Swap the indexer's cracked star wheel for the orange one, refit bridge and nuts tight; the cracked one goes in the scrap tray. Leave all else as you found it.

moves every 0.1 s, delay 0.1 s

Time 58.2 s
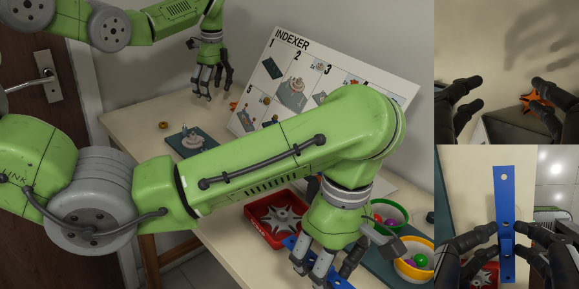C534 R539619341500600500418500443018t518483645i518516645m482517645r482483645e464574332 L496626505499600501575500566065t519541646i518459647m482459646r482541647e438561453

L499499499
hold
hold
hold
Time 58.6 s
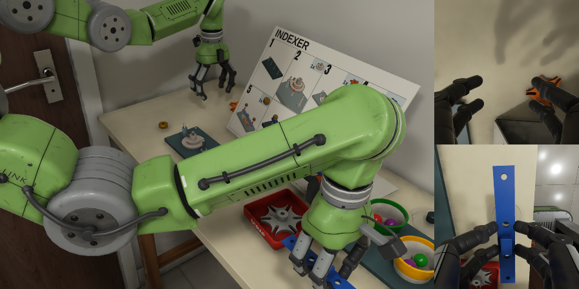C534 R539619341500600500418500443018t518483645i518516645m482517645r482483645e464574332 L496626505499600501584500555065t519541646i518459647m482459646r482541647e438561453

B501500500
B508498500
B519494500
B530489500
B536487500
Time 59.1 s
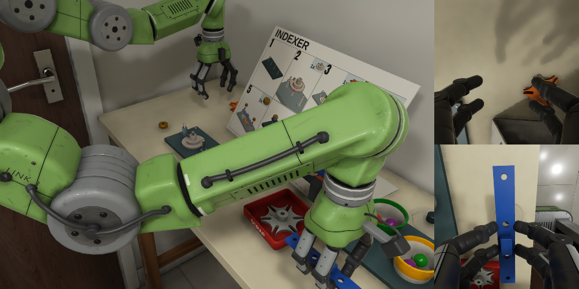C534 R542618342501600500418501443018t518483645i518516645m482517645r482483645e471574334 L500625506500600501583499555065t519541646i518459647m482459646r482541647e446561455

B536488500
B529491500
B515495500
hold
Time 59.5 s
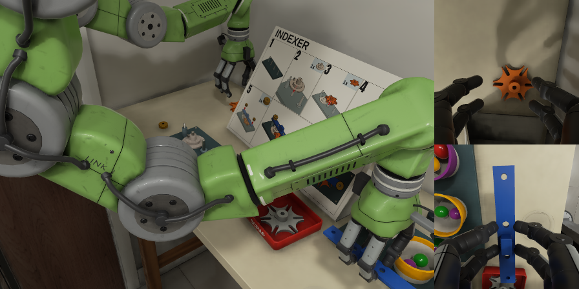C534 R560620347499600500418499443018t518483645i518516645m482517645r482483645e483574338 L517627511498600501584501555065t519541646i518459647m482459646r482541647e457561459

hold
hold
hold
hold
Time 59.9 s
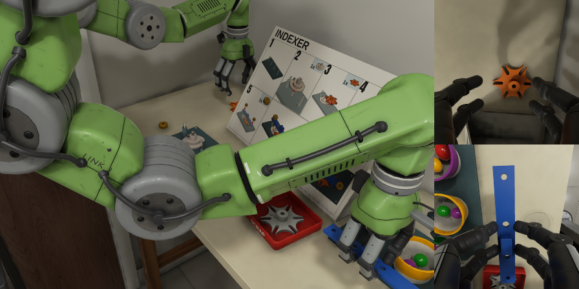C534 R556618345501600500418501443018t518483645i518516645m482517645r482483645e482574338 L513625510500600501583499555065t519541646i518459647m482459646r482541647e457561458

hold
hold
hold
hold
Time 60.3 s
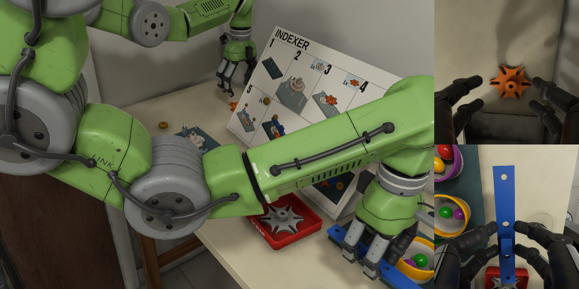C534 R559620347500600500418500443018t518483645i518516645m482517645r482483645e483574338 L516627511499600501584500555065t519541646i518459647m482459646r482541647e457561459

hold
L505517498
L513534497500501500500
L511534497
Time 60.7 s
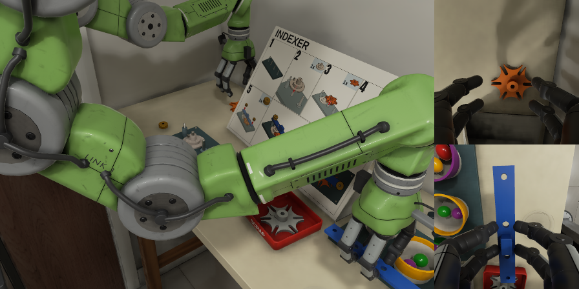C534 R557619346501600500418500443018t518483645i518516645m482517645r482483645e483574338 L516631510499600501584500555066t519541646i518459647m482459646r482541647e459560459

L505522499
L500511499
hold
hold
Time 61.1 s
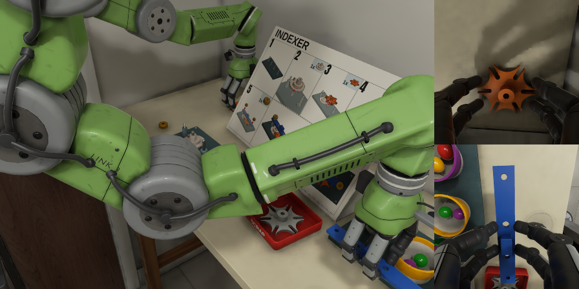C534 R558619346500600500418500443018t518483645i518516645m482517645r482483645e483574338 L519640509499600501584500554066t519541646i518459647m482459646r482541647e461559460

hold
hold
hold
L500499499
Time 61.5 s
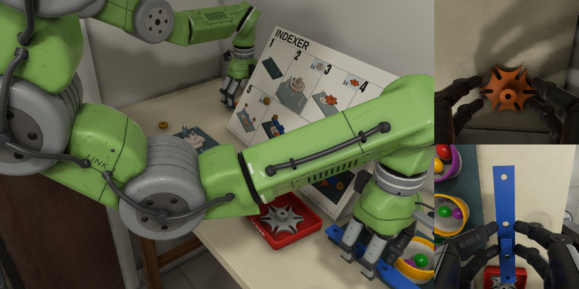C534 R557619346500600500418500443018t518483645i518516645m482517645r482483645e483574338 L518639509499600501584500554066t519541646i518459647m482459646r482541647e461559460

L500499499
hold
hold
L499499499
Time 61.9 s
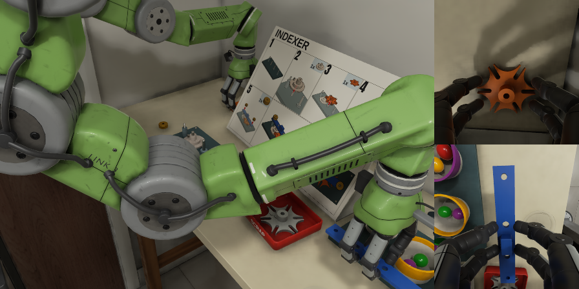C534 R558619346500600500418500443018t518483645i518516645m482517645r482483645e483574338 L519640509499600501584500554066t519541646i518459647m482459646r482541647e461559460

hold
Lt500494500i500506500m500506500r500494500
Lt500489500i500511500m500511500r500489500
Lt500488500i500512500m500512500r500488500
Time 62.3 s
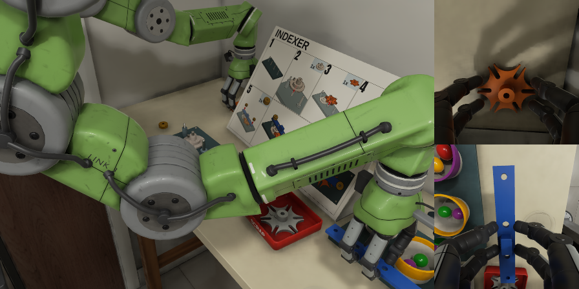C534 R558619346500600500418500443018t518483645i518516645m482517645r482483645e483574338 L519640509499600501584500554056t519535646i518464647m482464646r482536647e461559460

Lt500488500i500512500m500512500r500488500
Lt500499500i500503500m500503500r500497500
Lt500497499i500507498m500506498r500494498
Lt500493498i500511497m500510497r500490497
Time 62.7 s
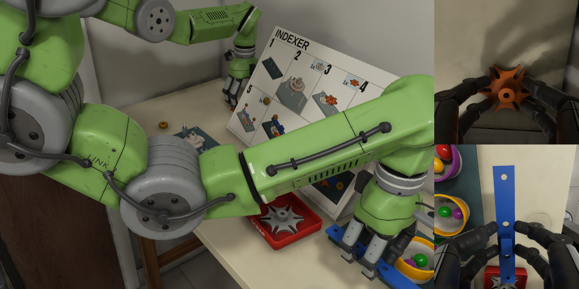C534 R557619346500600500418500443018t518483645i518516645m482517645r482483645e483574338 L519639509500600501584500554039t519527646i518472646m482473646r482528646e461559460

Lt500491498i500512497m500511497r500488497
L498498499i500514497m500512498r500487497
L498495499t500491498i500515496m500513497r500485496
L497486499t499490498i500516496m500514497r500484496
L496474499t499491498
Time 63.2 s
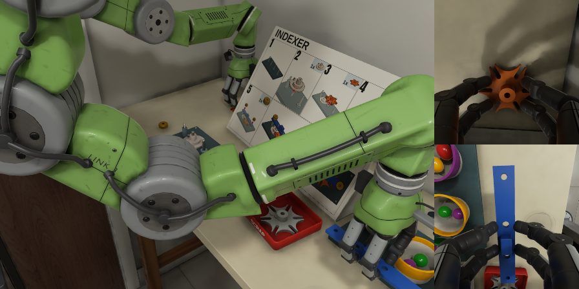C534 R558619346500600500418500443018t518483645i518516645m482517645r482483645e483574338 L519637509500600501584500554037t519526646i518472647m482474646r482528646e460560459

L493468499t499490497i500517495m500515496
L490470498t499489497i500519495m500517495r500481495
L490478498t499487496i500521494m500519494r500479494
Li500522493m500520494r500478493
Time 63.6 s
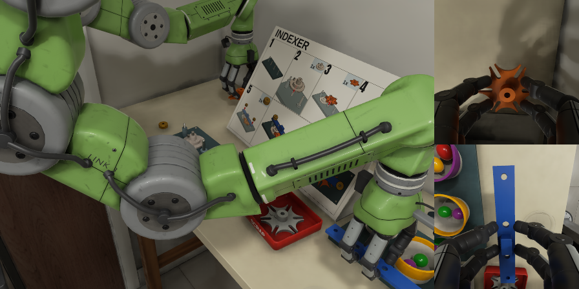C534 R558619346500600500418500443018t518483645i518516645m482517645r482483645e483574338 L516626509500600502584499554037t519526646i518472647m482474646r482527647e457562457

L498497500
hold
L499499500
hold
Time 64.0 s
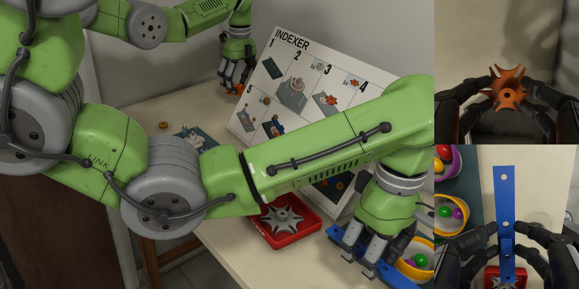C534 R558619346500600500418500443018t518483645i518516645m482517645r482483645e483574338 L515625509500600501584500554037t519525646i518472647m482474647r482527647e457562458

hold
L497498499
hold
hold
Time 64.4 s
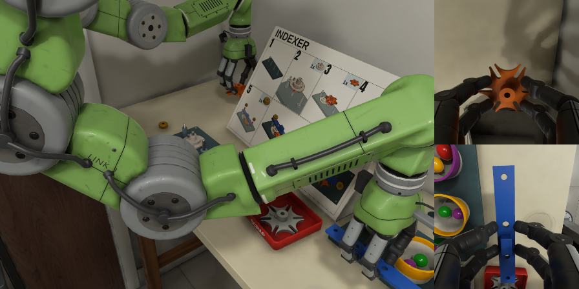C534 R558619346500600500418500443018t518483645i518516645m482517645r482483645e483574338 L515625509499600501584500554037t519525646i518472647m482474647r482527647e457562458

Rr500529485
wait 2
B491503500
B477508500
B464513500
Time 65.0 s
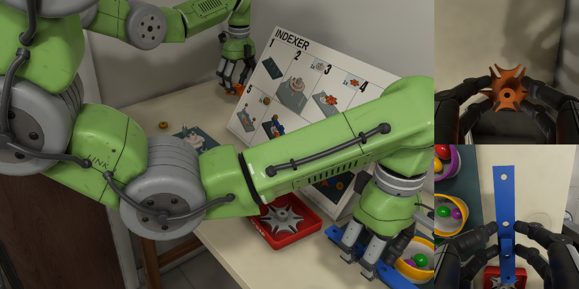C534 R555620345499600500418499443018t518483645i518516645m482517645r482483645e478574337 L512626508499600501584501554037t519525646i518472647m482474647r482527647e452562456

B460515500
Lt499489496i500519494m500517494r500481494 B465513501
Lt499491498i500516496m500514496r500485496 B478508501
hold
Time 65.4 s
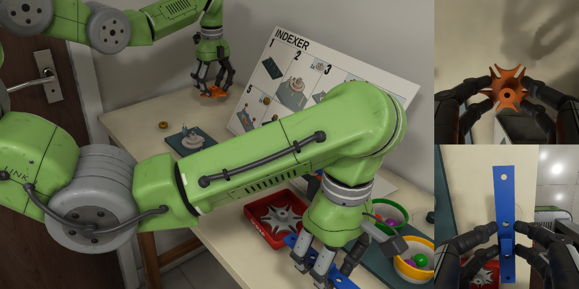C534 R536617341502600500418501443018t518483645i518516645m482517645r482483645e464574333 L493623503501600501584499555037t519525646i518472647m482474647r482527647e438562453

hold
Lt499491497
hold
hold
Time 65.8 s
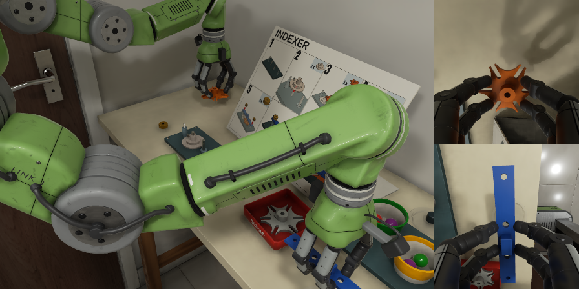C534 R541620342499600500418499443018t518483645i518516645m482517645r482483645e465574333 L498626505499600501584501554037t519526646i518473647m482474647r482527647e439561453

hold
hold
hold
hold
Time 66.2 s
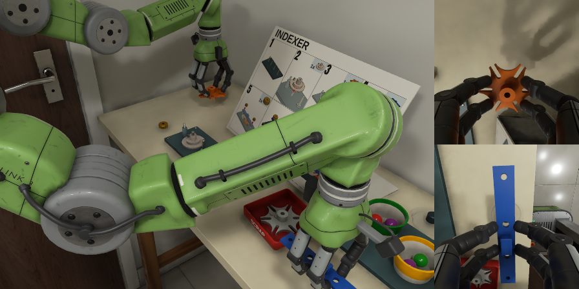C534 R538619341501600500418501443018t518483645i518516645m482517645r482483645e464574333 L495624504500600501584499554037t519526646i518473647m482474647r482527647e438562453

hold
L495499492500486500500
L486497482500470500500
L478496474500457500500t499490497i500517495m500515495r500483495
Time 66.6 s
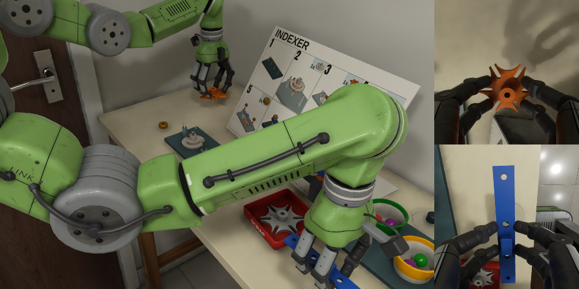C534 R540619342500600500418500443018t518483645i518516645m482517645r482483645e464574333 L494625501499600501571500570037t519526646i518473647m482474647r482527647e435565450

L476496470500449500500t499489496i500519494m500517494r500481494
L477497469500445500500t499487496i500521493m500519494r500479493
L479498469499444501500i500522493m500520493r500478493
L483498468499444501500
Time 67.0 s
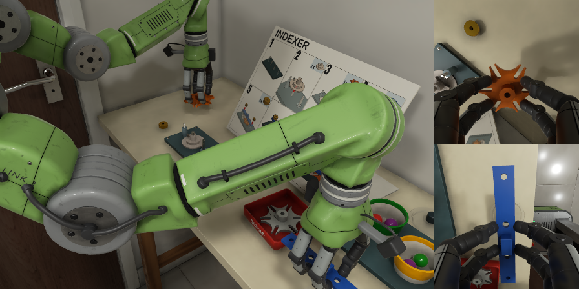C534 R539619341500600500418500443018t518483645i518516645m482517645r482483645e464574333 L484623489499600501502499600037t519525646i518473647m482474647r482527647e426574440

L487498467499444501500
L493499466499444500500
L499499465499444500500
L505500463499445501500
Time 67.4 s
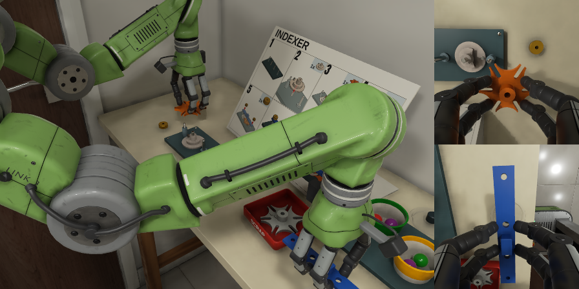C534 R539619342500600500418500443018t518483645i518516645m482517645r482483645e464574333 L481623475500600500428500570037t519525646i518473647m482474647r482527647e420580432

L510501463499445500500
L512502463499445500500
L513501463499445500500
L513500464499446500500
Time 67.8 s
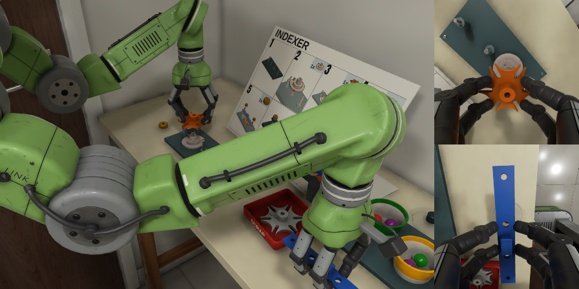C534 R539619342500600500418500443018t518483645i518516645m482517645r482483645e464574333 L486623460500600499400500496037t519525646i518473647m482474647r482527647e420583426

L512500467500450500500
L509504476500463500500
L505507487499479499500
L501506495499491499500
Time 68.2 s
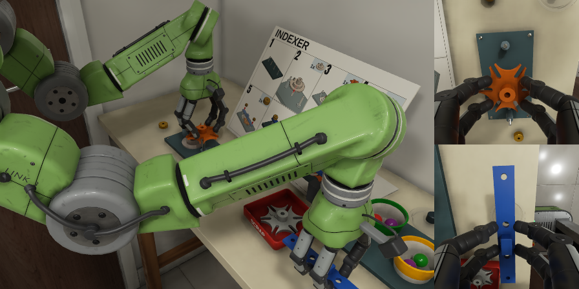C534 R539619341500600500418500443018t518483645i518516645m482517645r482483645e464574333 L490625449500600499417500445037t519525646i518473647m482474647r482527647e421584423

Lt499489497i500519494m500517495r500481494
Lt499491497i500515495m500514496r500484495
hold
hold
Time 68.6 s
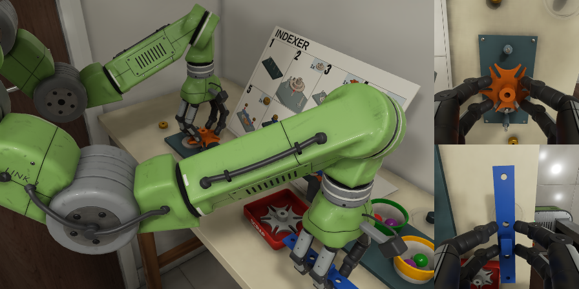C534 R539619341500600500418500443018t518483645i518516645m482517645r482483645e464574333 L490626449501600499418500443037t519526646i518473647m482474647r482527647e421585423

hold
hold
L498500500
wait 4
L500500500
L501502500
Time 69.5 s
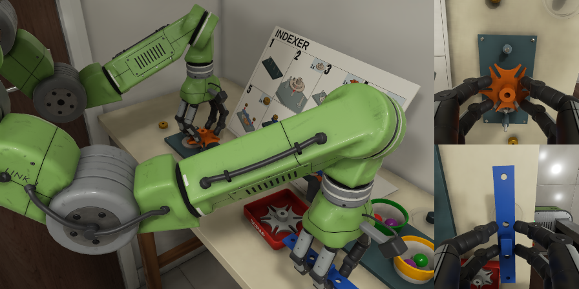C534 R539619341500600500418500443018t518483645i518516645m482517645r482483645e464574333 L490626449501600499418500443037t519526646i518473647m482474647r482527647e421585423

L501504500
L499505500
L499504500
L499503500
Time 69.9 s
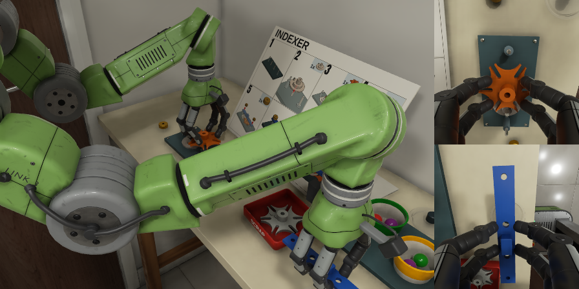C534 R539619341500600500418500443018t518483645i518516645m482517645r482483645e464574333 L490628449501600499418500443037t519526646i518473647m482474647r482528647e421585423

L498505500t499489497i500518495m500516495r500482495
L498507500t499488496i500520494m500518494r500480494
L498499500t499486496i500522493m500520493r500478493
L498499500
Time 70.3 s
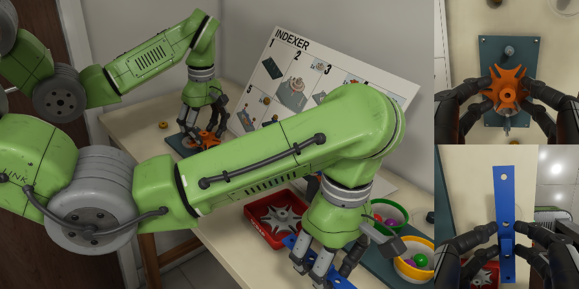C534 R539619341500600500418500443018t518483645i518516645m482517645r482483645e465574333 L490628449501600499418500443037t519526646i518473647m482474646r482528647e421585423

hold
hold
hold
hold
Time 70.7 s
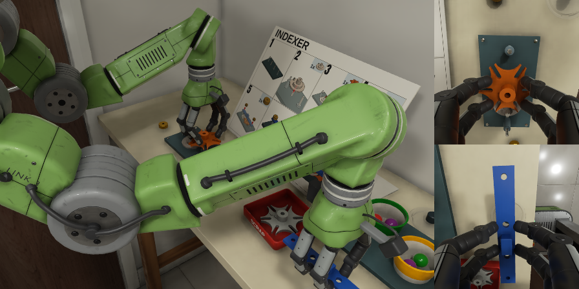C534 R539619341500600500418500443018t518483645i518516645m482517645r482483645e464574333 L490628449501600499418500443037t519526646i518473647m482474646r482528647e421585423

L498499500t499491498i500515496m500514496r500484496
L498500500
L498500500
L497500500t499491497
L497500500
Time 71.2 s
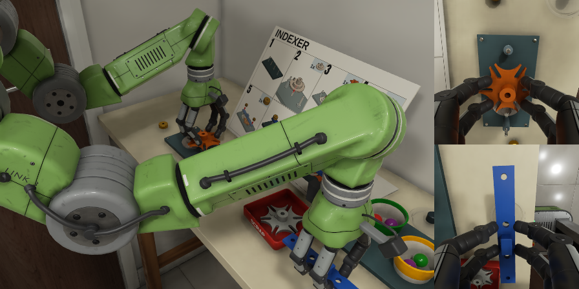C534 R539619341500600500418500443018t518483645i518516645m482517645r482483645e464574333 L490628449501600499418500443037t519526647i518473647m482474646r482528647e420585423

hold
L498501500
L499502500
L499504500t499490497i500517495r500483495
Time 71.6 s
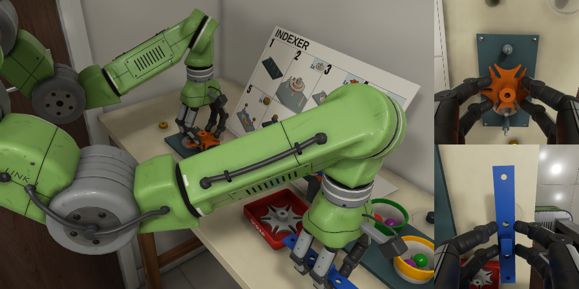C534 R539619341500600500418500443018t518483645i518516645m482517645r482483645e464574333 L490628449501600499418500443037t519525646i518473647m482474647r482527647e420585423

L499505500t499489497i500519494m500517495r500481494
L499505500t499491498i500515496m500514496r500484496
L499504500
L499504500
